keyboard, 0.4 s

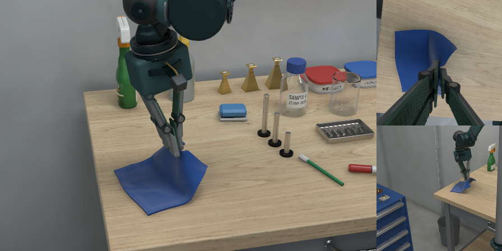R -30 634 1120, 15 99 8, 88 -17 44, 3. Camera 734, 0 47 88, 100 0 0

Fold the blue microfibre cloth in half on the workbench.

> a41 f13 s20 i3 l6 x3
